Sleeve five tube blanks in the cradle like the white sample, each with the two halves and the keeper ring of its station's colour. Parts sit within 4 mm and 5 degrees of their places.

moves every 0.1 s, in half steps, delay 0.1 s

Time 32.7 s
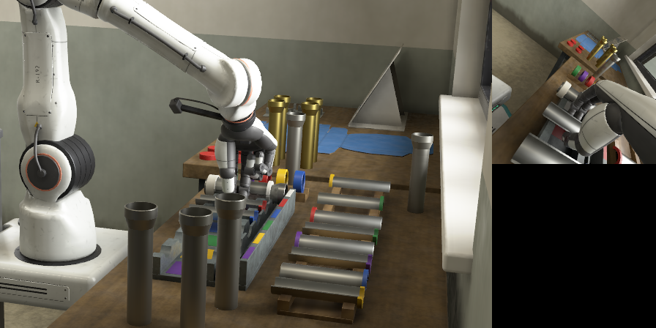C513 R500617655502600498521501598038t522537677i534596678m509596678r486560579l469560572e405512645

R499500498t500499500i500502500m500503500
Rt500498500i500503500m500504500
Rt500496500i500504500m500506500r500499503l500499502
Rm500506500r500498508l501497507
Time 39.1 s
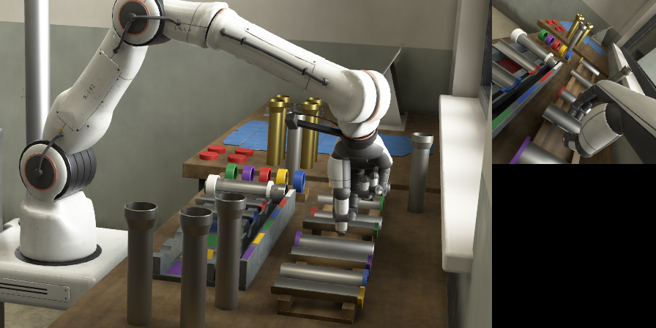C513 R552613621501600498521502598035t521537676i534594678m509595678r486559583l470558575e455525625

R463440495t502515497r499501497l500501497
R436458494
R421480492r499502498
R415492493
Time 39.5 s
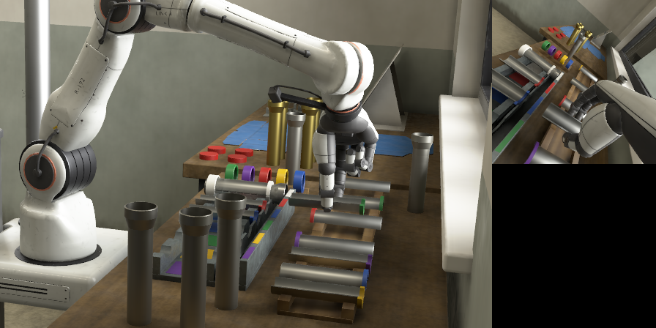C513 R540604620502600498522502598035t521537676i534594678m509594678r485560580l469560572e444519628

R413498494
R413498494499500503500
R413498494
R413498494
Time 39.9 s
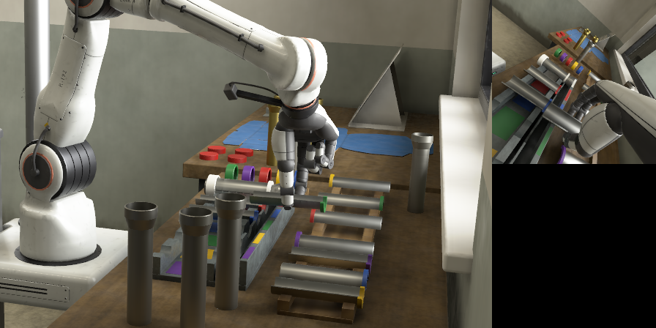C513 R521604619503600497522502598035t521537676i534594678m509594678r485561580l469560572e429514633

R412498495
R410500495
R411500497
R414502500
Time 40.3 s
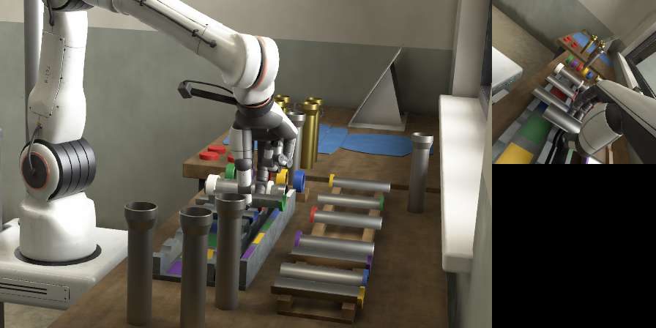C513 R502604618503600497522502598035t521537676i534594678m509594678r485561580l469560572e416511640

R428512498
R444522497
R470530496
R488530497
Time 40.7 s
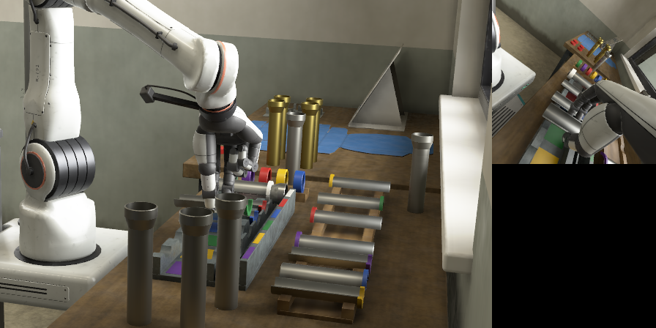C513 R490608617503600497522502598035t521537676i534594678m509594678r485561580l469560572e410511645

R497520497
hold
R500498500
hold
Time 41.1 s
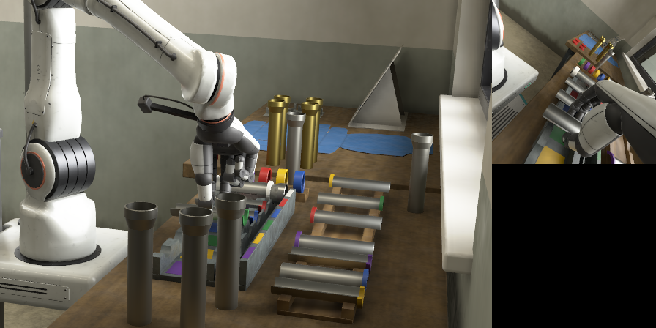C513 R490611617501600497522502598035t521537676i534594678m509594678r485561580l469560572e411511644

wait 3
R500500500
hold
R500498500
hold
hold
R500500500500502500500
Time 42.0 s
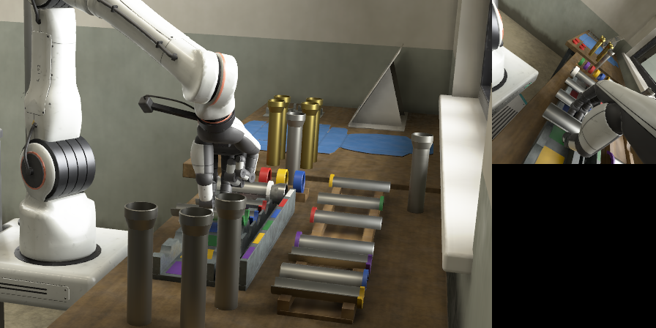C513 R490611617501600497522502598035t521537676i534594678m509594678r485561580l469560572e411511644

R502502499
R504504498500502500500
R504506498
R502508499
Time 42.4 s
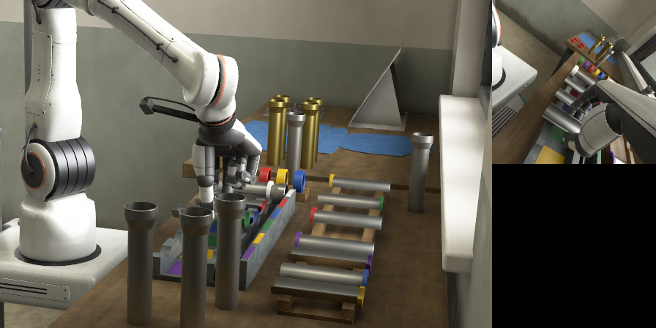C513 R491612617501600497523502597035t521537676i534594678m509594678r485561580l469560572e412511643

R500510500
R498510501
R498508501
R498508501
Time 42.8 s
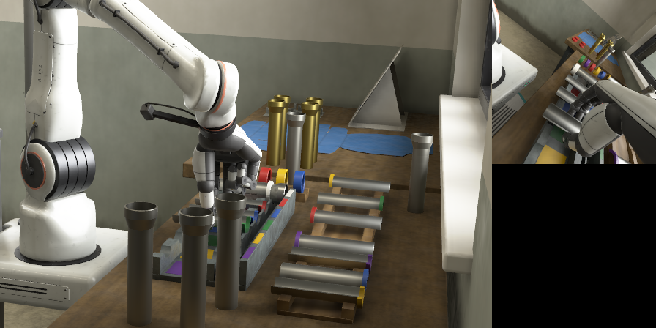C513 R491615617501600497523502597035t521537676i534594678m509594678r485561580l469560572e412511643

R499508498
R499508498
R500506500
hold
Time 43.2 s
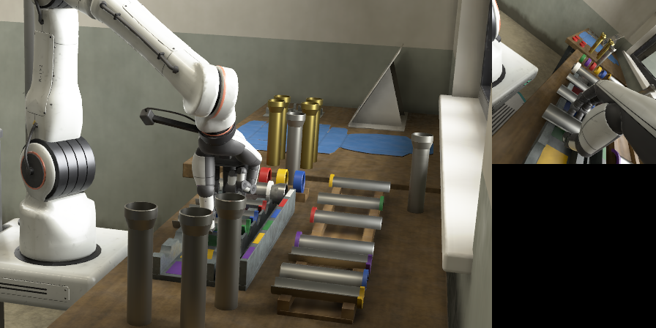C513 R491617617501600497523502597035t521538676i534594678m509594678r485561580l469560572e413511642

R499498498
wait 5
R496498500
hold
R496500502
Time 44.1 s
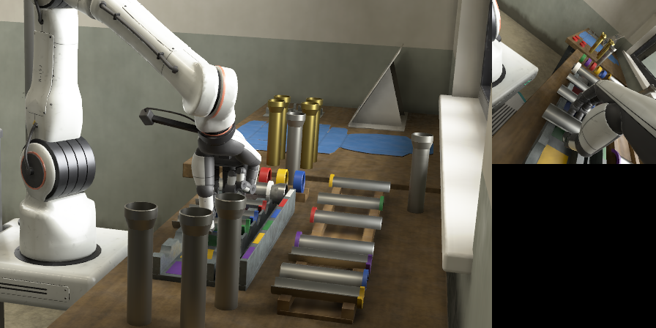C513 R490616617501600497523503597035t521538677i534594678m509594678r485561580l469560572e413511643

R498502501
R498504501
R498504501
hold
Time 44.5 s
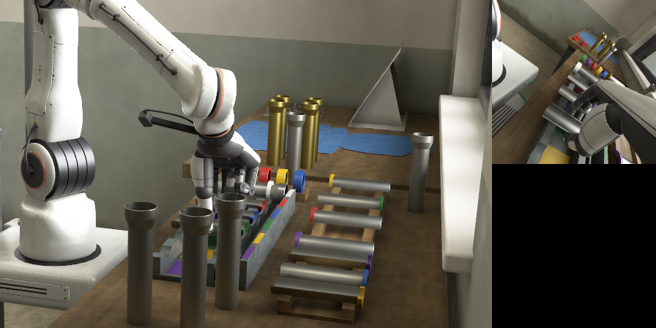C513 R490617617501600497523502597035t521538676i534594678m509595678r485561580l469560572e413511642

hold
R500502500t501507499i499495499m500497499
Rt501500500i500499500m500499500
Rt500499500i500501500m500501500
Rt500499500i500502500m500502500
Rt500498500i500503500m500503500
Rt500498500i500503500m500503500
Rt500497500i500503500m500505500
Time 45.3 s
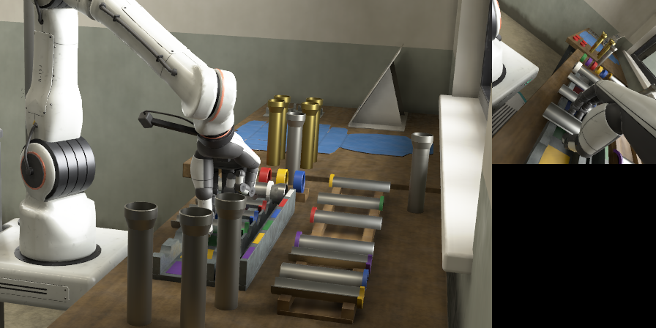C513 R490618617501600497523502597041t521535677i534597679m509596678r485561580l469560572e413511642

Rt500498500m500505500
Rt500499500m500506501
hold
hold
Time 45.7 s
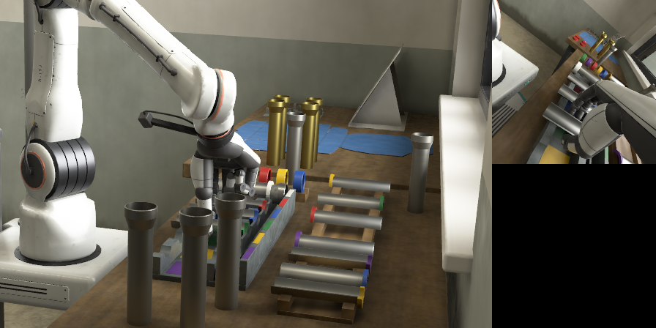C513 R490618617501600497523502597046t521533677i534599679m509601678r485561580l469560572e413511642

hold
R498494501
R498484501
R500476500i500502500m500499500r500499502l500499502
R502470499i500501500m500498500r501496505l501496504
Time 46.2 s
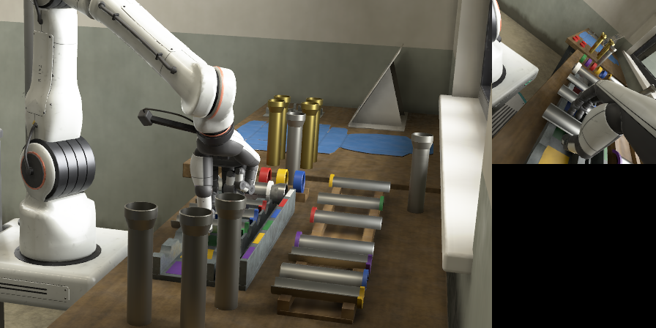C513 R490615617501600497523503597047t521533677i534599679m509603679r485561580l469559572e412511643

R502470499r500498509l500498506
R500474500r500499506l501499504
R500482500m500499499r500500504l500501505
Rr500500503l500501504
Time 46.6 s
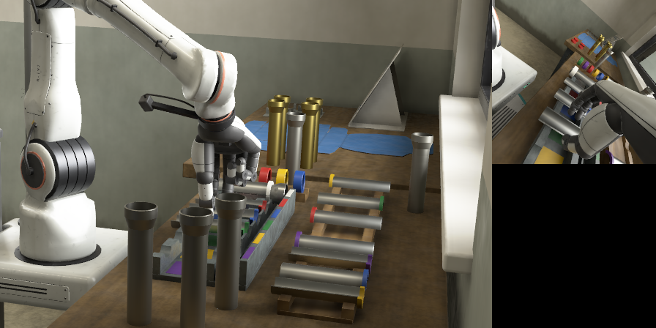C513 R490609617501600497523503597046t521533677i534600679m509601678r486558588l469557578e410511645

Rr500500503l500500504
Rr500500503
Rr500500503
R501498497500504500500t500496500i500504499m500504500l501499501
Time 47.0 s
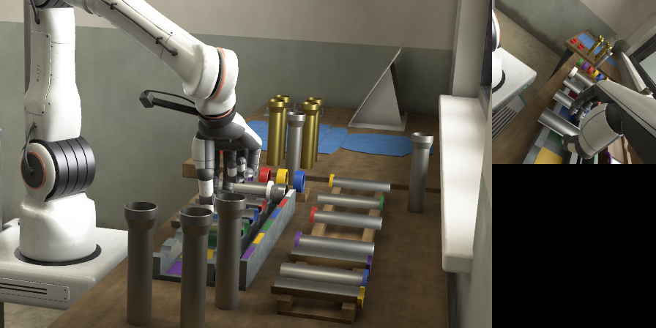C513 R490609617501600497523503597046t521533677i534600679m509600678r486557592l469557583e410511644

R504496494500510500500
R509494491502516499500l501499501
R513492490500522500500
R516490488499528498500
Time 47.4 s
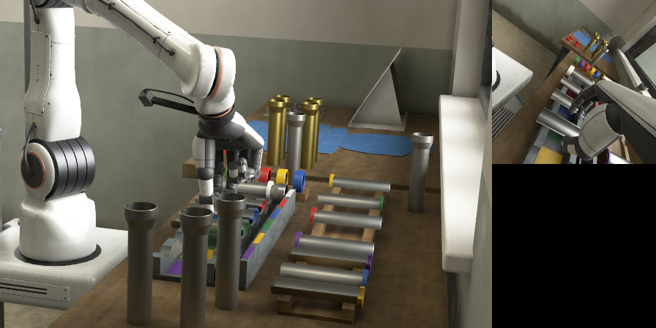C513 R492608616501600498532502595053t521529677i534604678m509604678r486557594l470556584e410511645

R518488487499532498500
R517488485499532498500
R517490484499534498500
R517490484499534498500
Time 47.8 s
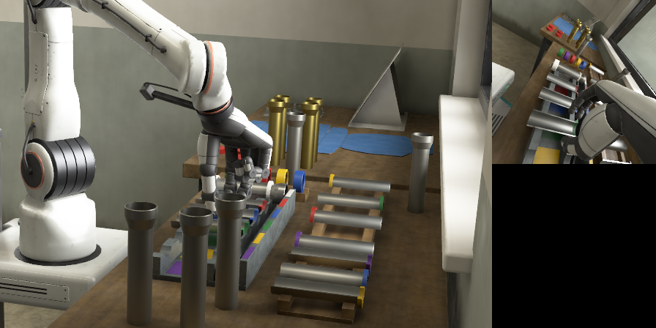C513 R496606612500600498553502584054t521529677i534604678m509604678r486557594l470556584e408512647

R517488485499534498500
R518486487499534498500
R518488487499534498500
R520490486498534496500
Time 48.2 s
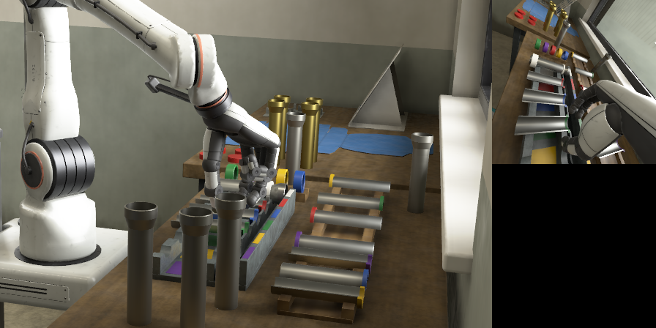C513 R501604609499600498574502567054t521529677i534604678m509604678r486557594l470556584e405512650

R519490484498534496500
R521488484497534499500
R521484484497534499500
R518486483499534498500
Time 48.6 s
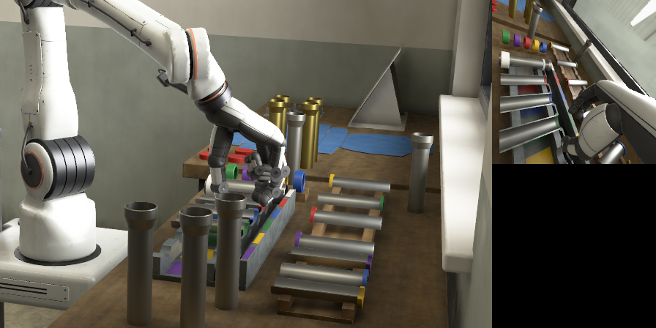C513 R505601605498600498589502546054t521529677i534604678m509604678r486557594l470556584e402512652

R518490483498534496500
R520492482497534497500
R519492484497534499500
R518494483499534498500
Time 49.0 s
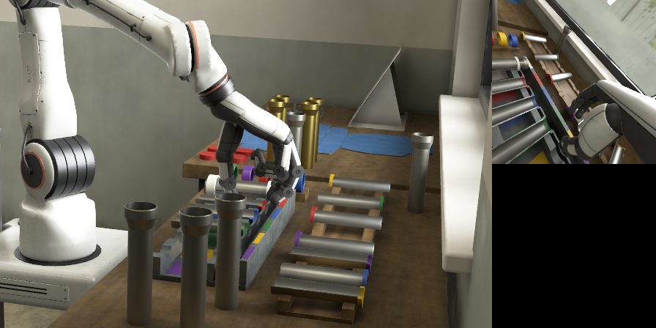C513 R510599601498600498598502521054t521529677i534604678m509604678r486557594l470556584e399513653

R518496481499532498500
R519496480497534499500
R520496477497534499500
R520496476497534499500
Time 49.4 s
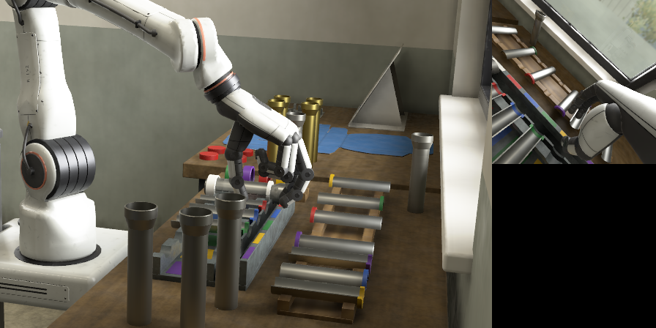C513 R514598596498600499600502496054t521529677i534604678m509604678r486557594l470556584e398513653

R520498476497534499500
R521498475497534499500
R521498475497534499500
R521500475497534499500
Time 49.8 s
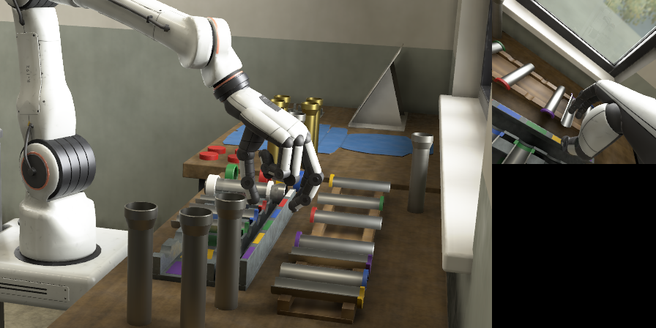C513 R518598591497600499595503470054t521529677i534604678m509604678r486557594l470556584e400513651

R520502476497534499500
R520504476497532499500
R521502473497532499500
R521502473498534501500
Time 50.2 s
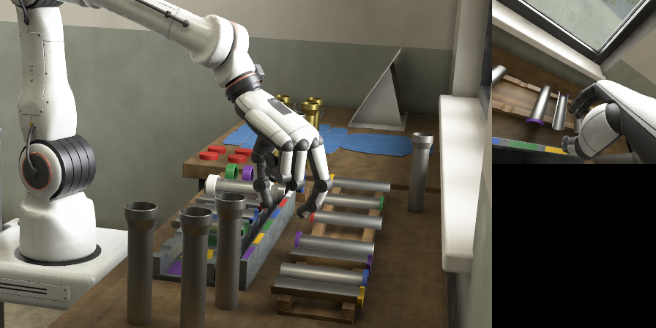C513 R523599585498600500584502446054t521529677i534604678m509604678r486557594l470556584e404512647

R521504475498534501500
R524502476497534499500
R524500476497534499500
R524498476498534501500
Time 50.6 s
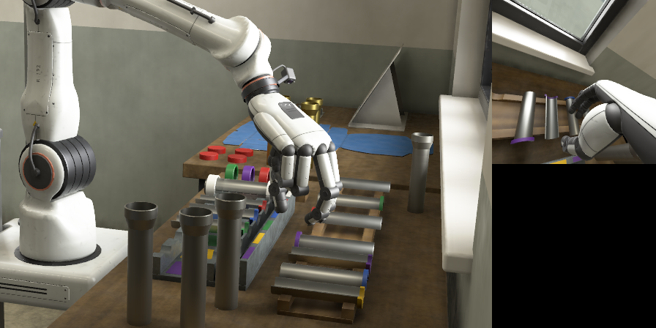C513 R527599579498600501567502426054t521529677i534604678m509604678r486557594l470556584e411511643

R521498475498532501500
R519500474498534501500
R516502473498534501500
R516504468498534501500
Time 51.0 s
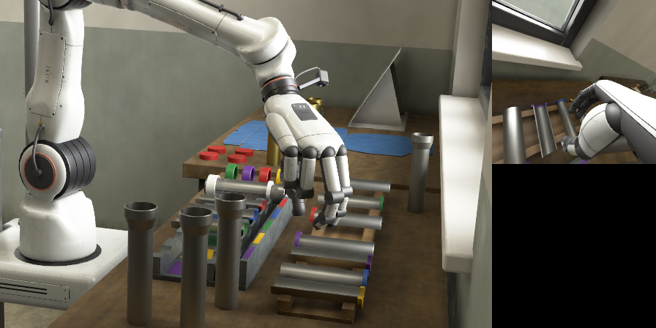C513 R532599574498600501546502411054t521529677i534604678m509604678r486557594l470556584e421512640

R514504463498532501500
R510506460498532501500
R507506457498534501500
R502508453498534501500
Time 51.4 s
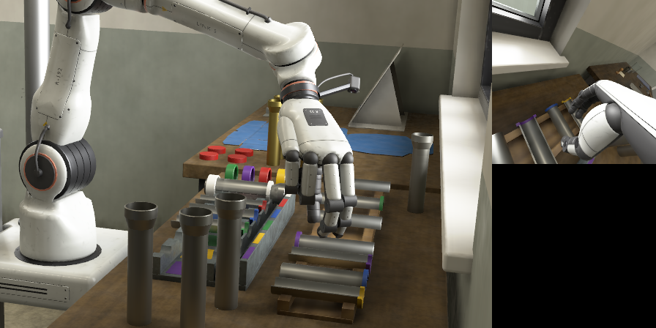C513 R534600566498600502522502402054t521529677i534604678m509604678r486557594l470556584e431514635

R499510450498532501500
R496510443500534500500
R492512440500534500500
R488518441498530501500
